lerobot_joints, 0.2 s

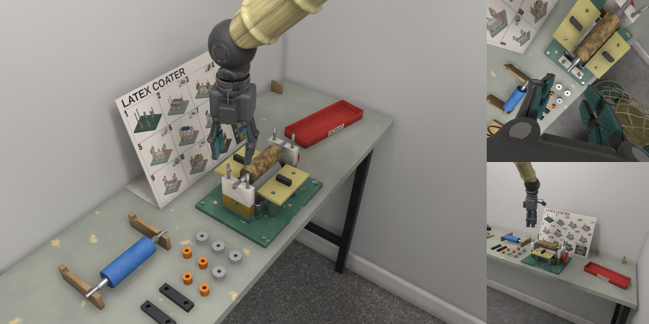R joints 152 -1 -5 106 5 -46 74, 716 -262 241, 1 0 -100, -99 -15 -1, 56. Torso joints 605. Base. Camera 432 397 792, 29 -72 -63, -93 -37 0
{"j1.pos": 152.3, "j2.pos": -1.0, "j3.pos": -5.4, "j4.pos": 106.1, "j5.pos": 5.0, "j6.pos": -46.2, "j7.pos": 73.8, "grip.pos": 50, "t1.pos": 604.9, "forward.pos": 0.0, "left.pos": 0.0, "turn_left.pos": 0.0}

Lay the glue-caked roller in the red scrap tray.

{"j1.pos": 152.5, "j2.pos": 0.3, "j3.pos": -10.1, "j4.pos": 106.6, "j5.pos": 5.5, "j6.pos": -46.2, "j7.pos": 77.7, "grip.pos": 50, "t1.pos": 605.3, "forward.pos": 0.0, "left.pos": 0.0, "turn_left.pos": 0.0}
